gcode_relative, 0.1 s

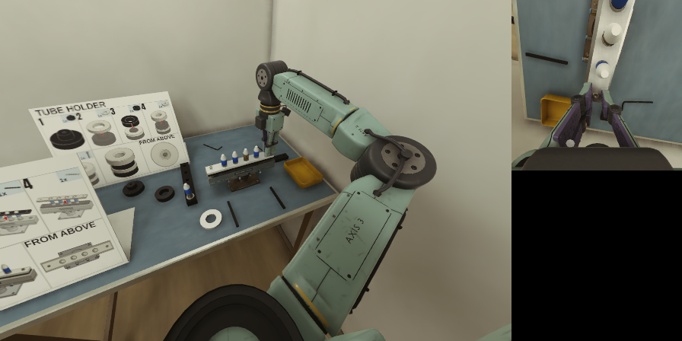R 722 -210 120, 0 0 -100, 94 33 0, 15. Base. Head -16 43. Camera 235 -23 494, 70 -20 -68, -28 -96 0

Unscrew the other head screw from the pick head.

G91 G1 X-0.3 Y-0.5 Z-0.3 A0.0 B0.0 C-12.4 S15.0
